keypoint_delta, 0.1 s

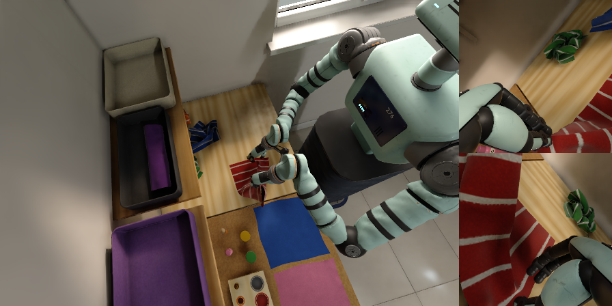R 72 928 368, 5 100 1, -96 5 -27, 28, tips 13 19 104, 18 59 105, 3 60 105. L 59 784 210, 0 100 0, 99 0 15, 0, tips 12 -33 105, 18 -38 104, 3 -41 105. Base. Camera 955, -6 92 40, 100 7 0

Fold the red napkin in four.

R500507499503500501494501498t500499500i500501500m500500500 L500500500t502488496i499505498m501505498 B500500500
